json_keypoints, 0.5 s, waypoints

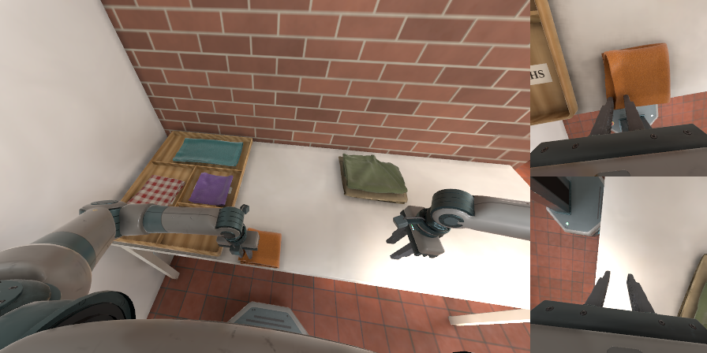R 409 -379 940, 0 0 -100, 100 0 0, 39. L 357 116 832, -1 -9 -100, -1 -100 9, 24. Base. Head 8 50. Camera 131 9 1578, 63 9 -77, 14 -99 0
{"right": {"points": [408.9, -379.2, 1060.3, 379.2, -379.3, 940.3, 438.6, -379.5, 940.3]}, "left": {"points": [357.5, 126.6, 951.2, 356.8, 93.8, 833.6, 357.0, 137.9, 829.7]}, "base": [0.0, 0.0, 0.000], "head": [0.138, 0.872]}

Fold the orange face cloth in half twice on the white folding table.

{"right": {"points": [409.0, -379.4, 1060.2, 379.2, -379.5, 940.2, 438.7, -379.7, 940.2]}, "left": {"points": [356.3, 127.3, 942.3, 355.5, 94.7, 824.7, 355.9, 138.8, 820.8]}, "base": [0.1, 0.0, 0.000]}
